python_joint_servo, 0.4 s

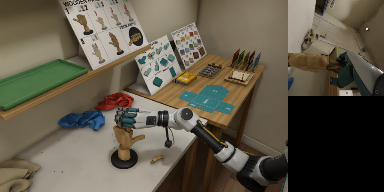R joints 21 23 104 85 -40 -119, 636 -205 214, 99 9 -10, -5 94 33, 46, tips 15 16 124, 21 77 125, 4 77 125, -12 77 121, -27 80 110. Torso joints 337. Base. Camera 112 369 761, 51 -70 -50, -81 -59 0
arm.servo_j([0.362, 0.405, 1.816, 1.484, -0.694, -2.074])
arm.gripper.move(0.046)
arm.move_thumb(0.015, 0.016, 0.124)
arm.move_index(0.021, 0.077, 0.125)
arm.move_middle(0.004, 0.077, 0.125)
arm.move_ring(-0.012, 0.077, 0.121)
arm.move_little(-0.027, 0.080, 0.110)
torso.move(0.337)
base.move(0.000, 0.000, 0.000)

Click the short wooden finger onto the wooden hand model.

arm.servo_j([0.236, 0.473, 1.979, 1.459, -0.627, -1.983])
arm.move_index(0.021, 0.078, 0.125)
arm.move_middle(0.004, 0.078, 0.126)
